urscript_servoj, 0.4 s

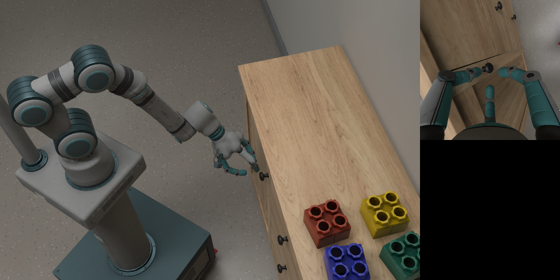R joints 33 -19 87 90 -101 24 -17, 393 -355 712, 15 -56 -81, 21 82 -53, 44, tips 0 -32 179, 27 16 178, -27 16 179. Camera -405 -928 2152, 45 42 -79, 57 -81 -11
servoj([0.5685, -0.3377, 1.5103, 1.5691, -1.7674, 0.4150, -0.2900])
rq_move(194)
set_thumb([0.000, -0.032, 0.179])
set_index([0.027, 0.016, 0.178])
set_middle([-0.027, 0.016, 0.179])

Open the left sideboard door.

servoj([0.6352, -0.1647, 1.4847, 1.4644, -1.9552, 0.4070, -0.1514])
set_index([0.027, 0.016, 0.179])
set_middle([-0.027, 0.016, 0.178])
